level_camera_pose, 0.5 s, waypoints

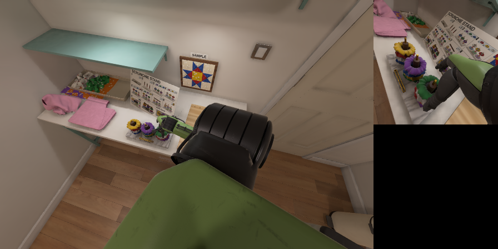R -168 712 380, -21 97 -7, -33 0 94, 96, tips 15 -12 123, 24 105 124, 6 106 126, -10 41 66. Base. Head -58 60. Camera 1611, 0 87 50, 100 0 0
R458678345479597493467500594096t500500500i500500500m500500500r500500500 B500500500 E500500

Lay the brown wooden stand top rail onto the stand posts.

R458665345478597494473500596096t499501501
